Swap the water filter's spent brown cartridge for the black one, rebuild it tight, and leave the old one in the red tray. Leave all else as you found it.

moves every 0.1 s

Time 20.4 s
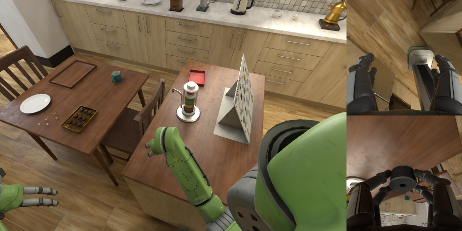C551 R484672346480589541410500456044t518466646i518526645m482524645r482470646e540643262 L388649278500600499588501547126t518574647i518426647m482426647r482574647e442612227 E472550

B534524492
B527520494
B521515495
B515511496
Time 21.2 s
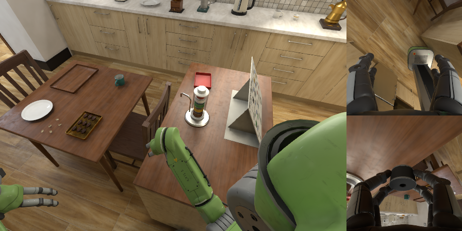C550 R484672346480589541410500456044t518466646i518526645m482524645r482470646e540643263 L388649278500600499588501547126t518574647i518426647m482426647r482574647e441612227 E472550

R500505484500510500500
R499509479500516500500
R499511477500521500500
R498512476500524500500
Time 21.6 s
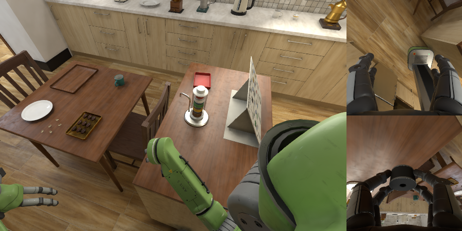C550 R484675339490589544403500477044t518466646i518526645m482524645r482470646e542643260 L388649278500600499588501547126t518574647i518426647m482426647r482574647e440612228 E472550

R499512476500525500500
R499513478500525500500
R499516481500524501500
R500519486500521501500
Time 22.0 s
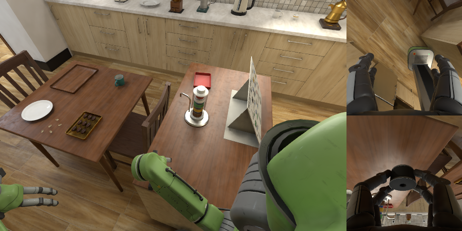C550 R483681330506589546401500513044t518466646i518526645m482524645r482470646e543644261 L388649278500600499588501547126t518574647i518426647m482426647r482574647e440612228 E472550

R501520491500517500500
R501519495
R501516498499503500500
R501511499
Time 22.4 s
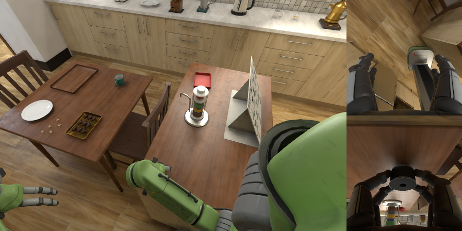C550 R484690328513589544404500528044t518466646i518526645m482524645r482470646e542645262 L388649278500600499588501547126t518574647i518426647m482426647r482574647e441612228 E472550

R501508499
R501506499
R500506499i500483494
hold
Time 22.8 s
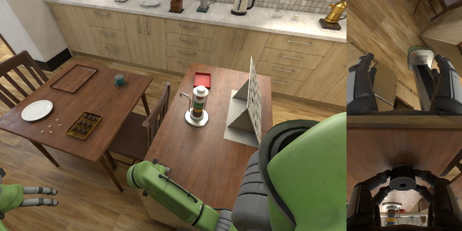C550 R484693328513589543404500528044t518466646i518526645m482524645r482470646e542645262 L388649278500600499588501547126t518574647i518426647m482426647r482574647e440612228 E472550

hold
Ri500484495m500487496r500519495
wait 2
Rr500520495
R501500500
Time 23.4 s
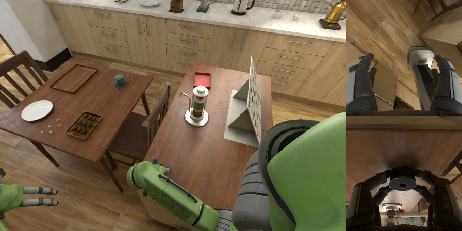C550 R484693328513589543404500528044t518466646i518526645m482524645r482470646e542645262 L388649278500600499588501547126t518574647i518426647m482426647r482574647e440612228 E472550

hold
Rr500519495
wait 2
Rt500503500i500492498m500493498r500510498
Rt500501500i500499500m500499500r500501500
Rt500499500i500501500m500501500r500499500
Rt500498500i500502500m500502500r500499500
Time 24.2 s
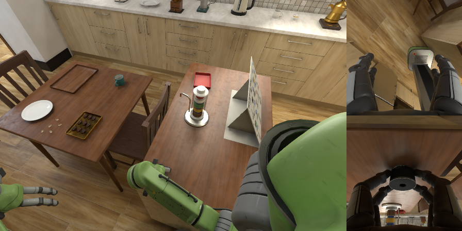C550 R484693328513589543404500528047t518464646i518528645m482526645r482468646e542645262 L388649278500600499588501547126t518574647i518426647m482426647r482574647e440612228 E472550

Rt500498500i500502500m500502500r500499500
Rt500497500i500502500m500503500r500498500
Rt500495500i500510501m500511501r500493500
Rt500497500m500511501
Rt500499500m500509501
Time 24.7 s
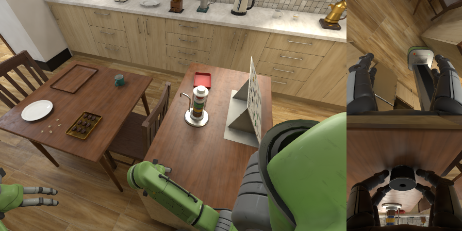C550 R484693328513589543404500528059t518460646i518535646m482534646r482463646e542645262 L388649278500600499588501547126t518574647i518426647m482426647r482574647e440612228 E472550

Rt500501500r500498500
hold
Rm500501500
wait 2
R500491495t500495500i500506500m500506500r500494500
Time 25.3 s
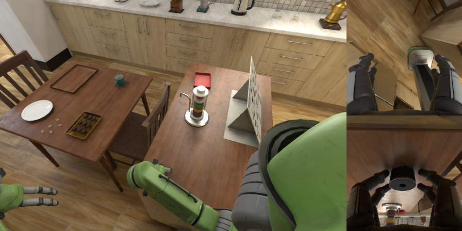C550 R484693328513589543404500528062t518460646i518538646m482539646r482461646e542645262 L388649278500600499588501547126t518574647i518426647m482426647r482574647e440612228 E472550

R499483491t500489500i500512500m500512500r500489500
R497478488t500484500i500517500m500516500r500484500
R497476489t500483500i500518500m500518500r500482500
R501471497t500485500i500518500m500518500r500482500
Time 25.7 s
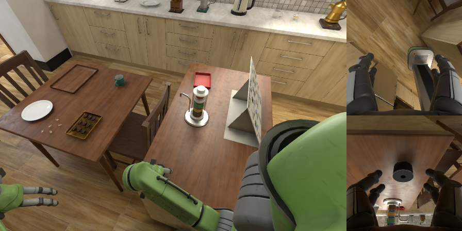C550 R482684324512589544404500528099t518442647i518557647m482557647r482442647e542644262 L388649278500600499588501547126t518574647i518426647m482426647r482574647e440612228 E472550

R505467506t500483500i500518500m500518500r500482500
R508462518t500489501i500514500m500514500r500487500
R511459528500501500500
R515459534499505500500t500496500
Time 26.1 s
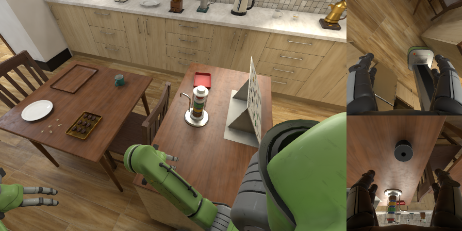C550 R486667333512589543404499529126t518428647i518574646m482574647r482426646e538641264 L388649278500600499588501547126t518574647i518426647m482426647r482574647e440612228 E472550

R517461537498509500500t500498499
R518463539497515501500
R518465541496520502500
R520469541494523503500
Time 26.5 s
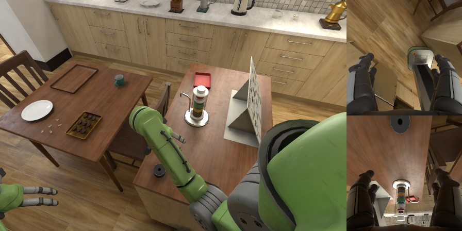C550 R493653349519592534414500550126t518426646i518574647m482574647r482426647e527634276 L388649278500600499588501547126t518574647i518426647m482426647r482574647e440612228 E472550

R521471540494525504500
R522472540495527505500
R522473540495529506500
R524474542495530507500
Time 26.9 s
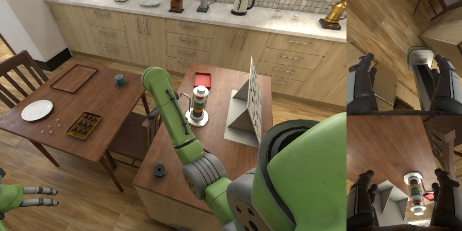C550 R502641366522596516441500581126t518426646i518574647m482574647r482426647e522616292 L388649278500600499588501547126t518574647i518426647m482426647r482574647e441612227 E472550

R526474545496530507500
R528474545497530508500
R528474544498529509500
R528476544500529509500
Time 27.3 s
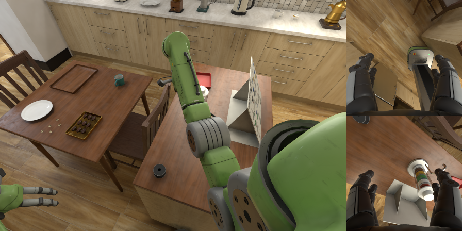C551 R514631385515599502481501598126t518426646i518574647m482574647r482426647e524597311 L388649278500600499588501547126t518574647i518426647m482426647r482574647e441612227 E472550

R529477544501528508500
R531479542501526508500
R532479539502524507500
R531482535503520506500
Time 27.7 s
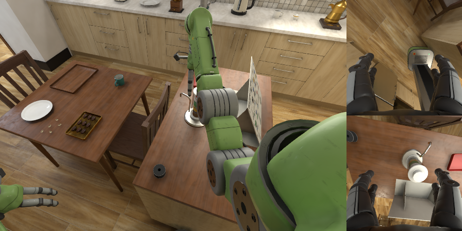C551 R526622402505600498518501598126t518426646i518574647m482574647r482426647e530587329 L388649278500600499588501547126t518574647i518426647m482426647r482574647e441612227 E472550

R529484530503516505500
R523490522502511503500
R515493515502506502500
R507497507502502501500
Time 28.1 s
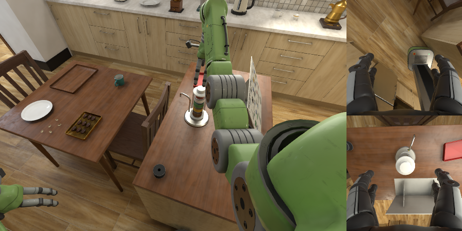C551 R535618411500600499532501595126t518426646i518574647m482574647r482426647e536582339 L388649278500600499588501547126t518574647i518426647m482426647r482574647e440612227 E472550

hold
R498500498501500500500
hold
R499501498t500503500i500497500m500497500r500503500
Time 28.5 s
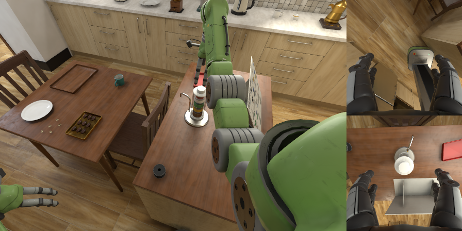C551 R535618412500600500532500595126t518426646i518574647m482574647r482426647e537583339 L388649278500600499588501547126t518574647i518426647m482426647r482574647e441612227 E472550

R500510499t500509500i500491500m500491500r500509500
R501519500t500512500i500488500m500489499r500512500e500513500
R501525499t500511500i500489500m500490499r500511500e500515497
R501526498t500507500i500489500m500490500r500511500e500515495
